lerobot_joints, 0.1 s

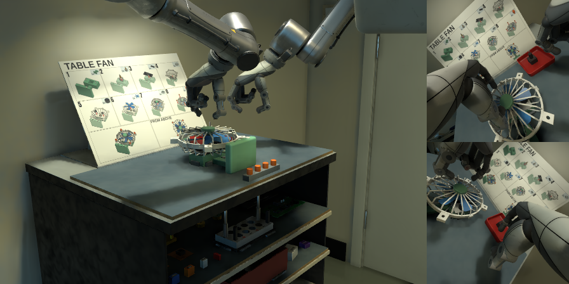R joints 80 57 -122 99 9 -13 93, 647 -196 113, 0 1 -100, 79 61 1, 22, tips 15 24 122, 17 78 123, 7 47 80, -11 44 71. L joints 76 26 -101 102 34 -77 117, 625 -26 127, 0 0 -100, -99 -13 0, 27, tips 15 -20 122, 17 -81 124, 7 -47 80, -11 -43 71. Torso joints 835. Camera -245 675 346, 75 -62 -25, -64 -77 -2
{"right_j1.pos": 79.9, "right_j2.pos": 56.9, "right_j3.pos": -121.7, "right_j4.pos": 99.0, "right_j5.pos": 8.6, "right_j6.pos": -13.4, "right_j7.pos": 92.8, "right_grip.pos": 22, "right_thumb_x.pos": 15.3, "right_thumb_y.pos": 23.7, "right_thumb_z.pos": 121.8, "right_index_x.pos": 17.0, "right_index_y.pos": 77.8, "right_index_z.pos": 123.2, "right_middle_x.pos": 6.9, "right_middle_y.pos": 46.8, "right_middle_z.pos": 79.7, "right_ring_x.pos": -10.6, "right_ring_y.pos": 43.7, "right_ring_z.pos": 71.2, "left_j1.pos": 76.1, "left_j2.pos": 26.5, "left_j3.pos": -100.9, "left_j4.pos": 102.1, "left_j5.pos": 34.3, "left_j6.pos": -76.6, "left_j7.pos": 116.9, "left_grip.pos": 26, "left_thumb_x.pos": 14.7, "left_thumb_y.pos": -20.2, "left_thumb_z.pos": 122.0, "left_index_x.pos": 16.7, "left_index_y.pos": -80.6, "left_index_z.pos": 123.5, "left_middle_x.pos": 6.9, "left_middle_y.pos": -46.9, "left_middle_z.pos": 80.4, "left_ring_x.pos": -11.2, "left_ring_y.pos": -43.4, "left_ring_z.pos": 71.5, "t1.pos": 834.7}

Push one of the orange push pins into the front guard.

{"right_j1.pos": 79.8, "right_j2.pos": 56.9, "right_j3.pos": -121.6, "right_j4.pos": 98.9, "right_j5.pos": 8.5, "right_j6.pos": -13.4, "right_j7.pos": 92.8, "right_grip.pos": 22, "right_thumb_x.pos": 15.5, "right_thumb_y.pos": 23.6, "right_thumb_z.pos": 121.9, "right_index_x.pos": 17.0, "right_index_y.pos": 77.9, "right_index_z.pos": 123.2, "right_middle_x.pos": 6.9, "right_middle_y.pos": 46.9, "right_middle_z.pos": 79.4, "right_ring_x.pos": -10.6, "right_ring_y.pos": 43.7, "right_ring_z.pos": 71.3, "left_j1.pos": 78.8, "left_j2.pos": 26.1, "left_j3.pos": -104.2, "left_j4.pos": 102.2, "left_j5.pos": 35.7, "left_j6.pos": -74.6, "left_j7.pos": 119.6, "left_grip.pos": 26, "left_thumb_x.pos": 14.9, "left_thumb_y.pos": -20.7, "left_thumb_z.pos": 122.0, "left_index_x.pos": 16.7, "left_index_y.pos": -80.7, "left_index_z.pos": 123.5, "left_middle_x.pos": 6.2, "left_middle_y.pos": -46.9, "left_middle_z.pos": 80.1, "left_ring_x.pos": -11.2, "left_ring_y.pos": -43.2, "left_ring_z.pos": 71.1, "t1.pos": 835.5}
